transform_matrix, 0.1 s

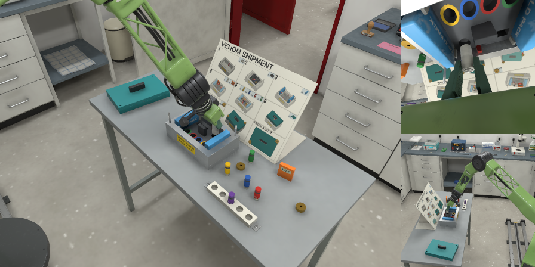R 1024 -136 91, 43 19 -88, -40 92 0, 22. Base. Camera 721 -900 818, 22 70 -68, 95 -31 -1
matrix: -0.809 -0.399 0.432 1.024 -0.352 0.917 0.187 -0.136 -0.470 -0.001 -0.882 0.091; gripper: 0.022
base: 0.000 0.000 0.000

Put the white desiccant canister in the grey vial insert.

matrix: -0.809 -0.399 0.432 1.024 -0.352 0.917 0.187 -0.137 -0.470 -0.001 -0.883 0.088; gripper: 0.000
